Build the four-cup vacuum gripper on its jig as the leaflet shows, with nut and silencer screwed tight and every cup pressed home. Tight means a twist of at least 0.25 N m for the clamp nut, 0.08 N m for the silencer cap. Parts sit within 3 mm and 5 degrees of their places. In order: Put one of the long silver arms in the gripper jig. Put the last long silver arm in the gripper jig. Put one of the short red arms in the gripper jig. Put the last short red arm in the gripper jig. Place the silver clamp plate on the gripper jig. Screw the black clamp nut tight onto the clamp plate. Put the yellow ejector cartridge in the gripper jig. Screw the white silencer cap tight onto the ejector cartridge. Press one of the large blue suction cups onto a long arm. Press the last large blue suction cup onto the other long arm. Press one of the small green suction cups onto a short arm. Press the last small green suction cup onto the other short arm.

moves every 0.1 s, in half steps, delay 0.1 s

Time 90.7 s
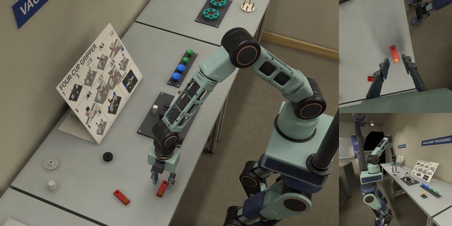C549 R504840460500600500592500460044e555705487

R498542501
R500540500
R500530500
R500514500500500500500
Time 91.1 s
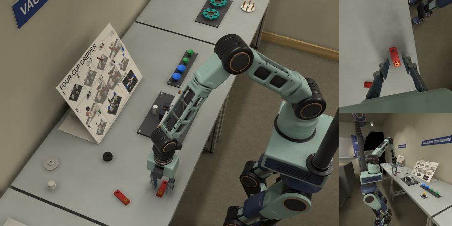C549 R504849460500600500592500460044e552710485

hold
hold
R501502502500500500460
R501502502500500500460
R501500502500500500460
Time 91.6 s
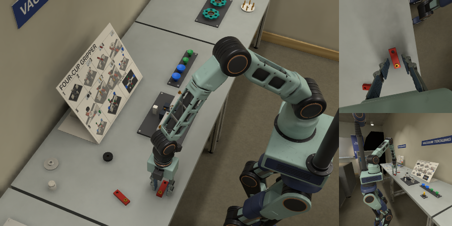C549 R504849460500600500592500460042e551710485

R500500500500500500462
hold
hold
R500500500
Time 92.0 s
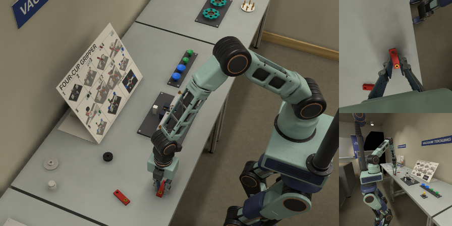C549 R504849461500600500592500460021e551710485

hold
R501490502
R500474503
R498454520500510500500
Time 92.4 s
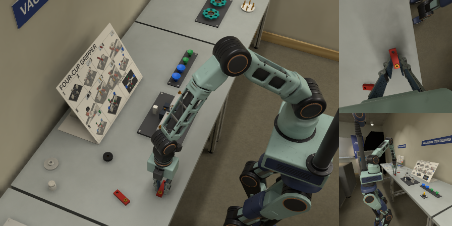C549 R504848461500600500592500460020e553709486

R498438547499524498500
R496438572499534498500
R494448589500542500500
R495462596502546499500
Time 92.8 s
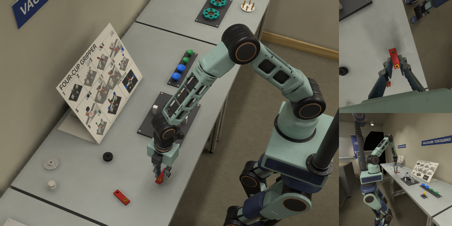C549 R503835472500600500582500443020e560700494

R494468597502548499500
R495474599502550499500
R495476599500550500500
R494478597500548500500
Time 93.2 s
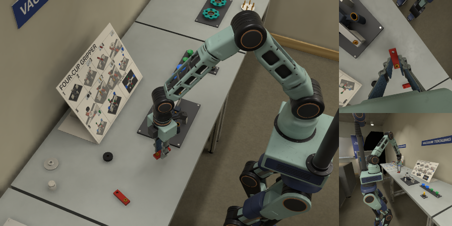C549 R503828496500600500552500415020e564696501

R494476600502548499500
R495476599502546499500
R495476599500548500500
R495478596500548500500
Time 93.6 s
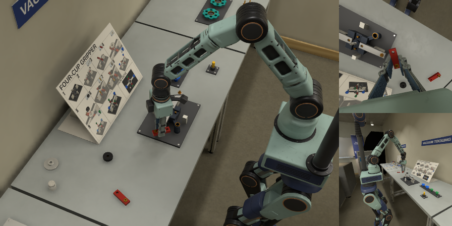C549 R502824515500600500523499403020e566695508

R494478597503548500500
R494486597503548500500
R496494600500548500500
R497516592500544500500
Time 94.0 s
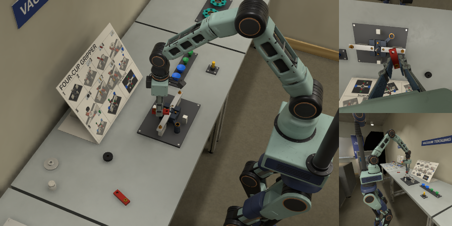C549 R501820536500600500486500401020e566697515

R497542579501538502500
R497556555503528500500
R498552528501514502500
R501534510501504502500
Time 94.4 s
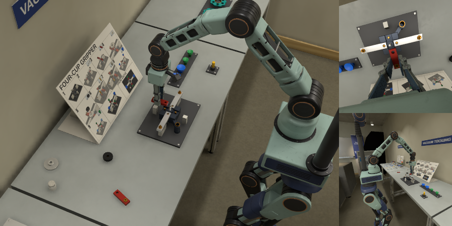C549 R500830552500600500461500408020e560705520

R501514502
hold
hold
hold
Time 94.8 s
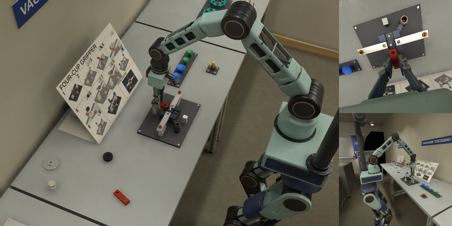C549 R500832552500600500461500408020e559705521

R499506498
R499514498498498501500
R499516498
R500516500
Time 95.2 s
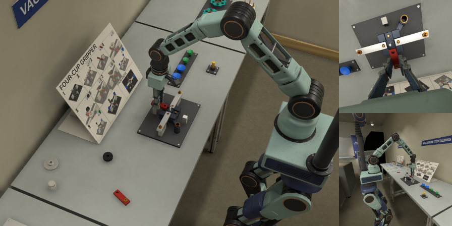C549 R500834552499600499462499407020e559706522

R500516500
R500516500
hold
R500502500
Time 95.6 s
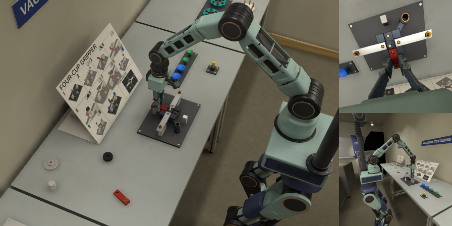C549 R500837552499600500462499407020e558708522

hold
hold
R500502500500500500515
hold
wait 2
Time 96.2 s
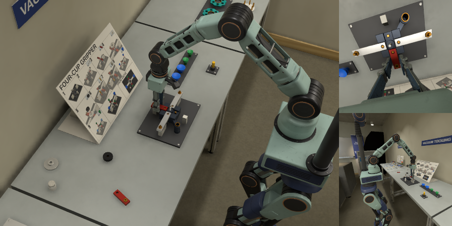C549 R500837552499600500462499407036e557708522

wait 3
R500498500
R500490500
R499476498
R497458490500502500500
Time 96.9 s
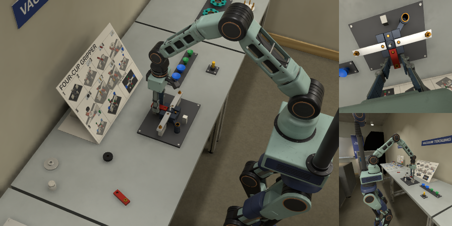C549 R500836552499600499462499407036e558707522

R491438474500504500500
R486436449500506500500
R478450424500508500500
R473474407499510498500
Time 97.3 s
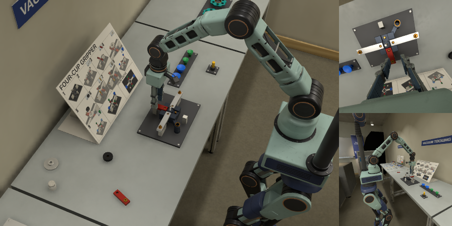C549 R498823544499600500459499409036e562700514

R471494401499510498500
R469506403500510500500
R471510401500510500500
R470512400500512500500
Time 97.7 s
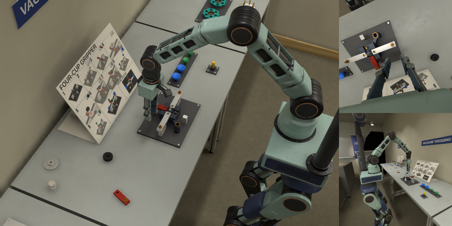C549 R491822523499600500452499412036e559701503

R469512403500512500500
R471512401500510500500
R471512401500510500500
R471512398498510501500
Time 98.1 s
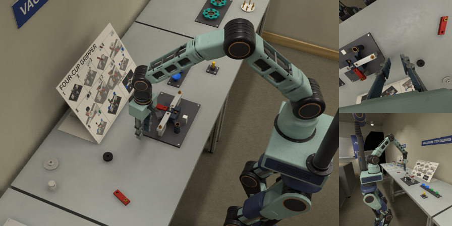C549 R483825498500600500444500417036e555705492

R471512401498510501500
R471512401500512500500
R471512401500512500500
R471514401498510501500
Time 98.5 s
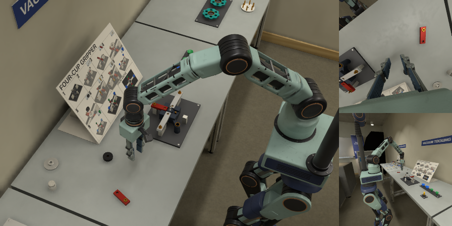C549 R478827479500600500437500422036e551712481

R469518403498510501500
R470524407500510500500
R474532414500510500500
R481536435498508501500
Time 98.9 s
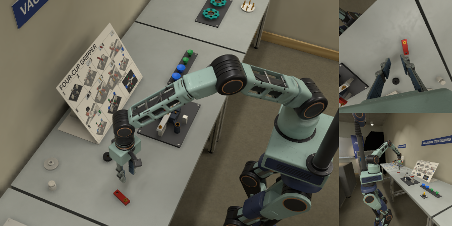C549 R471831458501600501432501427036e547723470

R489536462
R494526484
R499512496
hold
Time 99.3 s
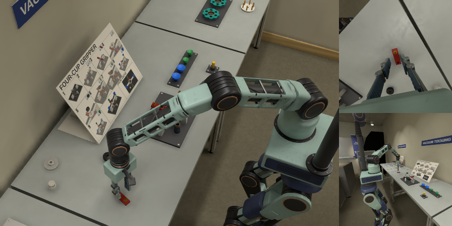C549 R469838451500600500430500429036e545728467

hold
hold
R497512503500500500508
R496526501
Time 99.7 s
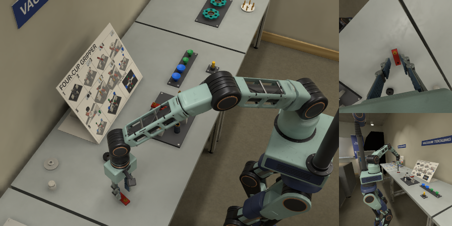C549 R469838451500600500430500429036e545729468

R496538501
R496540501
R497536503
R498528501
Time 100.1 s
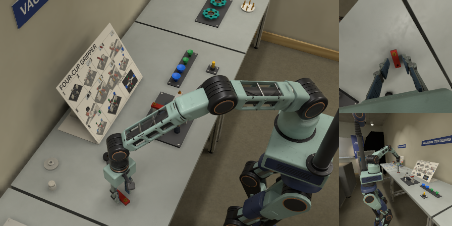C549 R468846451500600500430500429044e543734467

R500516500
hold
hold
R500500500500500500460
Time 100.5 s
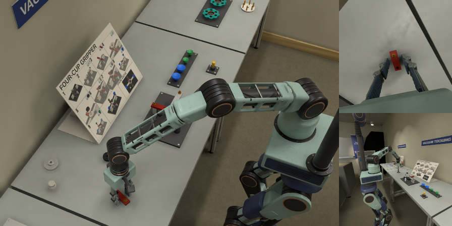C549 R468849451500600500430500429044e542735467

R500500500500500500460
R500500500500500500460
R500500500500500500465
hold
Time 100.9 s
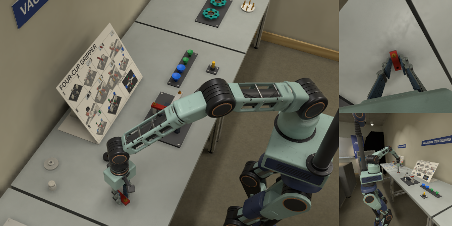C549 R468849451500600500430500429021e542735467

hold
R500498500
R500484500
R504466505
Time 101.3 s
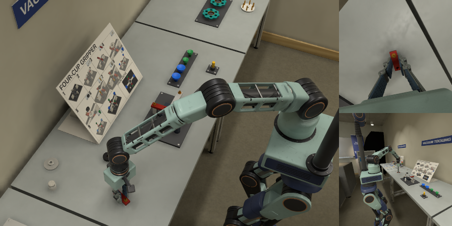C549 R468848451500600500430500429021e543735467

R513444521500496500500
R523432539500494500500
R535436559499494498500e531426527
R545454574500492497500
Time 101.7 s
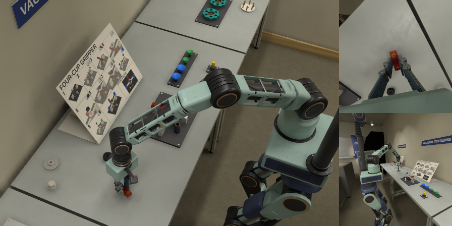C549 R472836457499600499432499427021e548721471

R552470585502490499500
R554478588502488499500
R555484589500490497500
R554486591500490497500
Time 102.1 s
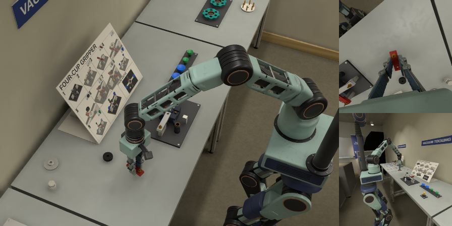C549 R484830478499600499438499421021e555707481

R554488591502488499500
R554488588502488499500
R554488588502490499500
R553486589502490499500
